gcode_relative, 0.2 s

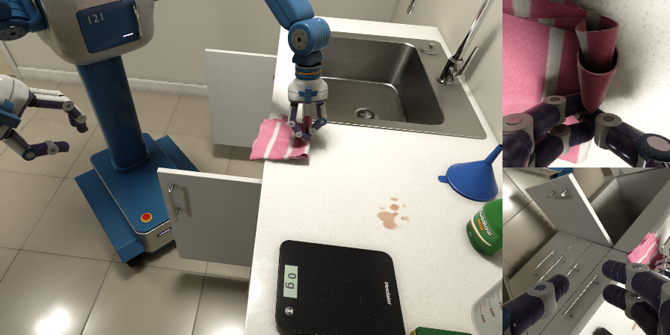R 598 -243 1127, -6 58 -82, -15 80 58, 27, tips 0 -22 145, 12 21 147, -12 21 147. L 715 242 947, 29 -11 -95, 68 72 13, 0, tips 0 4 145, 12 -6 146, -12 0 141. Camera 1103 -272 1526, -50 43 -75, 62 78 4

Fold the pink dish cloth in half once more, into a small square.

T1 G91 G1 X0.0 Y0.0 Z0.0 A0.0 B0.0 C0.0 S48.6
T1 M100 (thumb) 0.0 -13.0 -0.5
T1 M100 (index) 0.0 13.0 -0.2
T1 M100 (middle) 0.0 13.6 0.0
T2 G91 G1 X0.5 Y0.3 Z1.1 A0.0 B0.0 C0.0 S0.3
T2 M100 (thumb) 0.0 14.9 10.0
T2 M100 (index) 0.0 -14.3 7.4
T2 M100 (middle) 0.0 -12.7 6.4
